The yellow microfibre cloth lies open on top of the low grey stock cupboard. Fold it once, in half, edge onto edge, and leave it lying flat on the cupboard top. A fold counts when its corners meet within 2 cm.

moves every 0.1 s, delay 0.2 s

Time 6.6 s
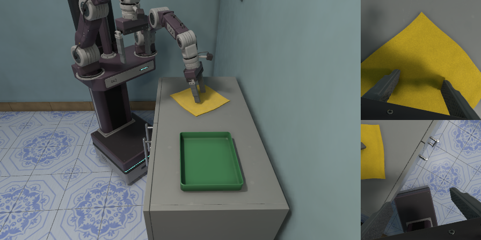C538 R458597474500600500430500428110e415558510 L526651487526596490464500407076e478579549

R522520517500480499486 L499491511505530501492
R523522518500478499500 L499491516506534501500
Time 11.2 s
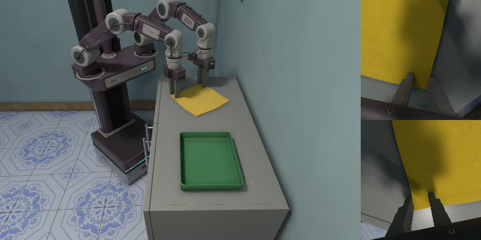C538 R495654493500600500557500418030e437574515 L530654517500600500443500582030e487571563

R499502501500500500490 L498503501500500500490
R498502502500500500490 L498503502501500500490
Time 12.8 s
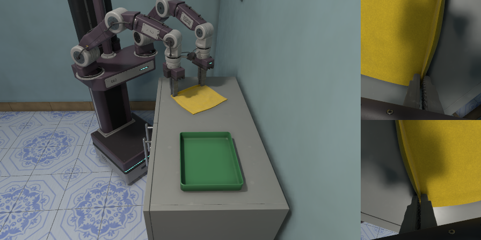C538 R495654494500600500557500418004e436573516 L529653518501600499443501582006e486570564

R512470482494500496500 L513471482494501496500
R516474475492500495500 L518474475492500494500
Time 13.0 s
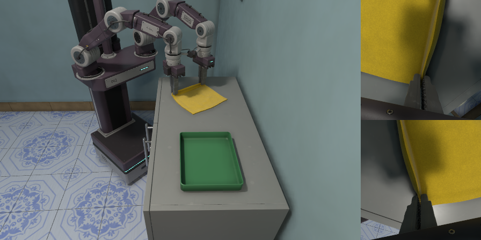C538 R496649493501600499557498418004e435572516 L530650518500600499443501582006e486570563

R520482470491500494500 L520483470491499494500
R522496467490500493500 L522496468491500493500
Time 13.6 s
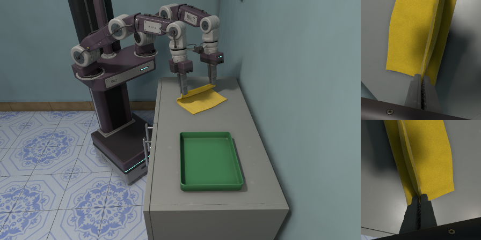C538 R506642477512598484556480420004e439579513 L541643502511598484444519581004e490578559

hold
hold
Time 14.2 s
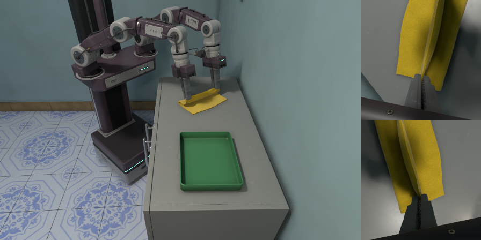C538 R510644471516596477555472421004e441581511 L545646496515596478445527579004e491580558

R501501497499500499500 L501501497499500499500
R503503493497500499500 L504503494498500498500
R505505490496500498500 L505505491497500497500
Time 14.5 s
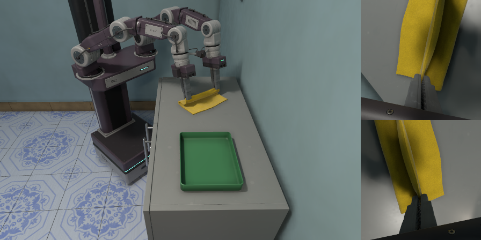C538 R511644471516596477555472421004e440581512 L545646496515596478445527579004e491580558

R505506490496500497500 L505506490496500497500
R503506493 L503507492
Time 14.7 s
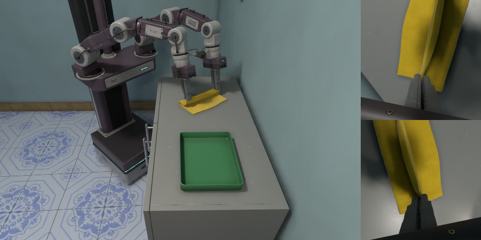C538 R511645470517596476555471422004e441582511 L546647495516596477445528579004e492581557

R501505496498500498520 L501506496498500498520
R500503498 L500503498
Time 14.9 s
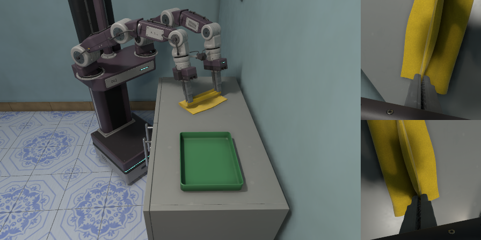C538 R512646468518595474555468422004e441582511 L547648493517595475446530578004e492582557

R500500499499500500522 L500499499499500499514
R500499498500500500500 L500498498
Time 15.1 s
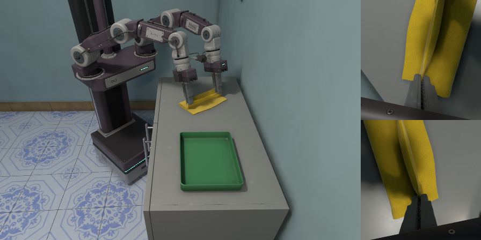C538 R513648467520594472554466423004e441582511 L548650491518595473446532578012e492582556

R501499497 L501498497
R504497493499500499500 L504498493499500500500
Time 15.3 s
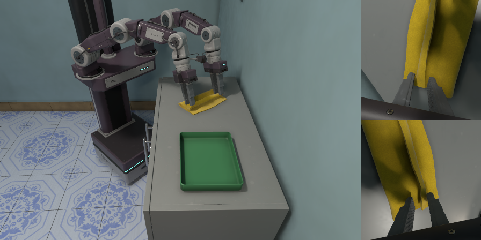C538 R513648466520594472554466423026e441582511 L548650491519594473446533578026e492582556

R507497489498500498500 L507497489498500499500
R509496486496500497500 L510496486496500497500
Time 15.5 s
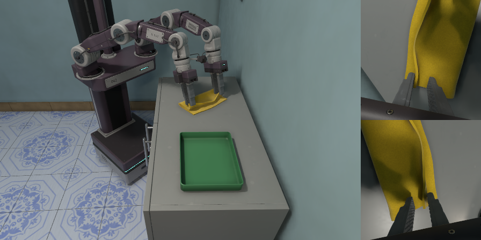C538 R514648466520594472554466423026e442584510 L549650490519594473446533577026e492583556

R511495484493500496500 L510495484493500495500
R511496484493500495500 L510497484493500495500
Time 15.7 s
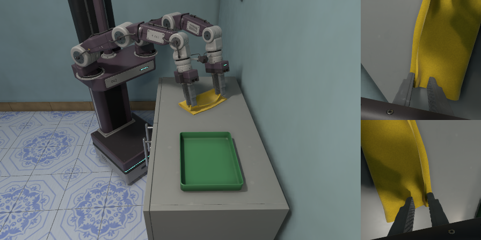C538 R515648463521593471554464424026e443586509 L550649488519594471446535577026e494588554

R509500486494500495500 L509500486494500495500
R506506489496500497500 L507506489496500497500
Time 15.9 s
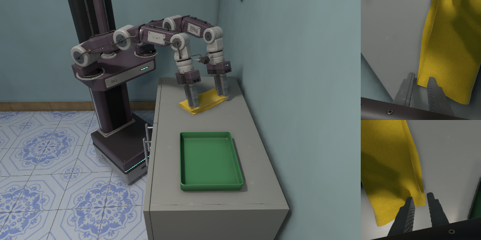C538 R518647460523592467553460425026e444589509 L553649484522592467447539575026e494589554

R504510493 L504509493
R502507497498500499500 L502507497498500499500
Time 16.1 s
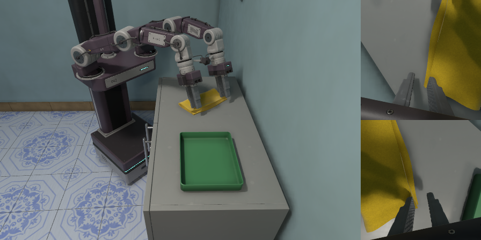C538 R520646458526590464552456427026e444590508 L554648482524590464448543574026e494591553

R500501499498500498500 L500502499
R499492500 L499495500499500499500
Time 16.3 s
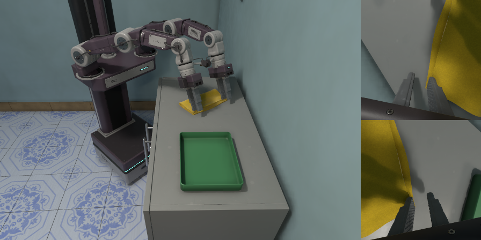C538 R521649455527588462551453428026e445592508 L556651480526589462449546573026e495593552

R499484501500500500504 L499487501500500499504
R497475503499500500500 L497476503
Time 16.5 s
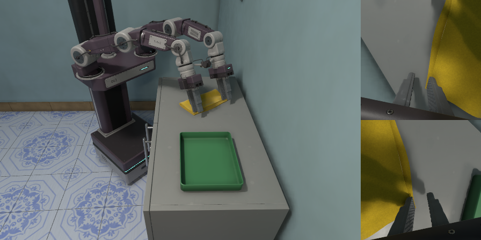C538 R521650455528588460550452428026e444590508 L556650479527588461450547572026e495592553

R494469507498500499500 L495469507
R492469510 L492469510
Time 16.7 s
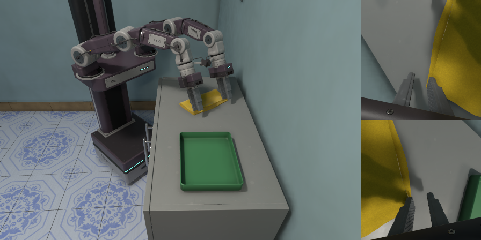C538 R521647455528587460550452428026e444590508 L556648479527588461450547572026e494591553

R491474511 L491475511
R494485507 L494485508
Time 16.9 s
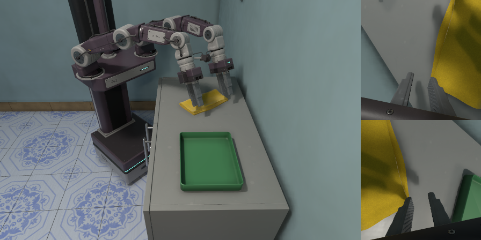C538 R521641456528587459550450429030e443586510 L556642480527588461450548572030e494589554

R497495503
hold
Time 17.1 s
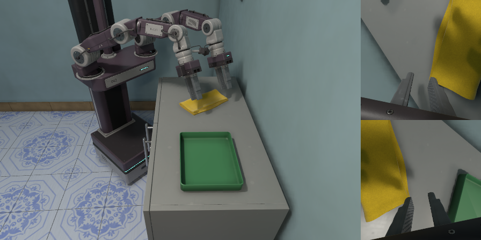C538 R519635458529586459550450429030e441582511 L554637482527588461450548572030e492583556

hold
L498499501
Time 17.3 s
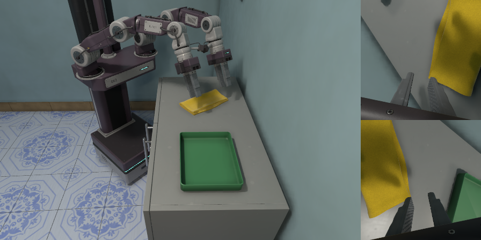C538 R519634459529586459550450429030e441581512 L554635483527588461450548572030e492582556

hold
hold
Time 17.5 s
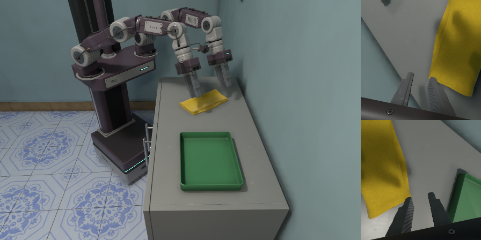C538 R519634459528587459550450429030e441581512 L554636483527588461450548572030e492582556

R496489504500500500531 L497489504500500500531
R493479508500500500540 L494479508500500500540
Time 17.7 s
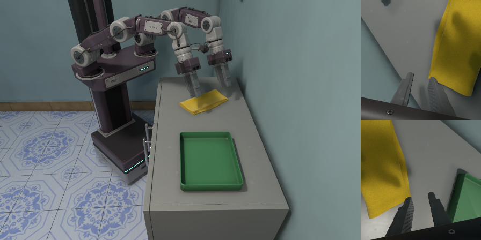C538 R519634459529587459550450429030e441581512 L554635483527588461450548572030e492582556

R488471516500500499540 L487471516499500500540
R483471522500500500540 L483471523500500500540
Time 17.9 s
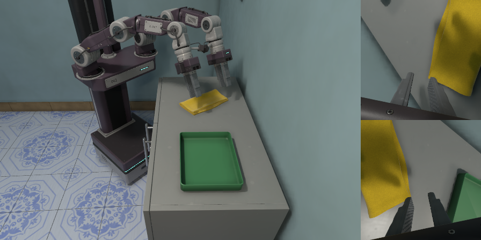C538 R518632459528587459550450429030e440580512 L553634484527588461450547572030e491581557

R481477524500500500540 L482476525500500500540
R484487521500500500533 L485486521
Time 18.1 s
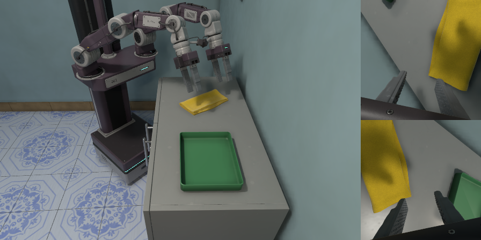C538 R517627462529586459550450429068e438576514 L551629486527588461450548572070e489576560

R491494511 L491494512
R496498504
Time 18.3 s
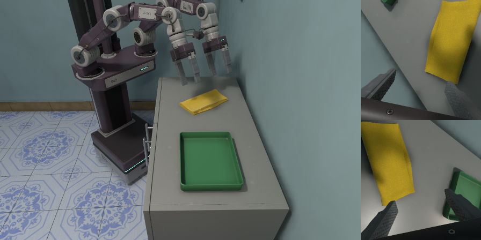C538 R513621467529586459550449430107e433569517 L548623492528588460450548572109e485568565

R499501500501501501500
R499500500 L499500500
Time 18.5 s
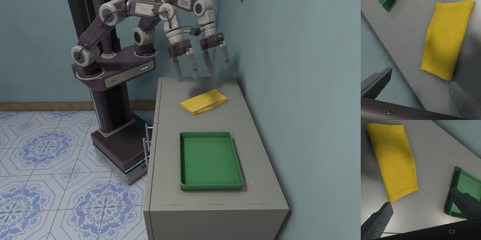C538 R511620470530586458550449430110e431566519 L546621495528587460450549572110e483565567

hold
hold
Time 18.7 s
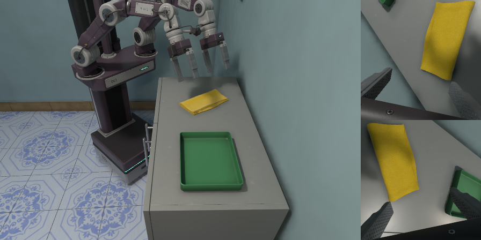C538 R511620470529586459550449429110e431566519 L546622495527588460450548572110e483565567

hold
hold
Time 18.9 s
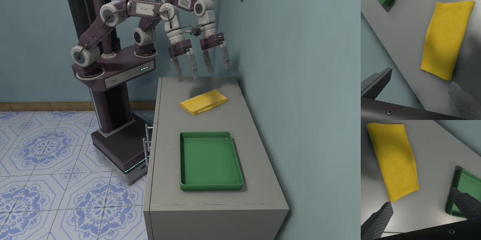C538 R511620470528587459549450429110e431566519 L546622494527588461450548572110e483565567

hold
hold
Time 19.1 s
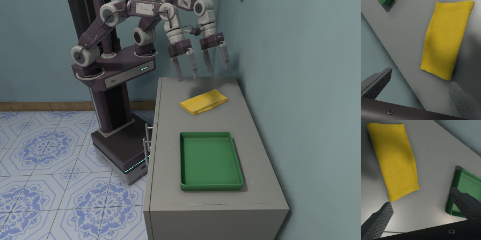C538 R511620470528587459549450429110e431566519 L546622495527588461450548572110e483565567

hold
hold
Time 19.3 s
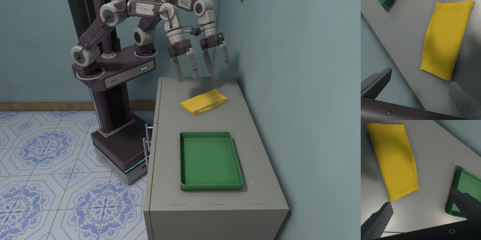C538 R511620470528587459549450429110e431567519 L546622494527588461450548572110e483565567

hold
hold
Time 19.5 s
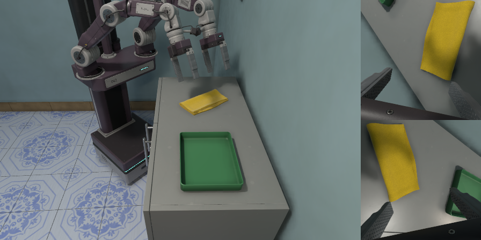C538 R511620470528587459549450429110e431566519 L546622495527588461450548572110e483565567

hold
